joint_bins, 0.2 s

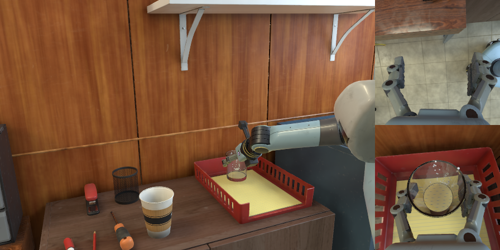R joints -8 55 82 7 -44 -112, 443 -718 70, 52 -59 -61, -75 -66 0, 77. L joints 31 17 87 35 -98 133, 579 280 141, 29 -32 -90, -78 -62 -4, 104. Torso joints 499. Camera 155 296 489, 41 -88 -25, -91 -42 -3

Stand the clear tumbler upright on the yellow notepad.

130 124 123 125 132 126 134 128 128 128 128 128 128 255 128
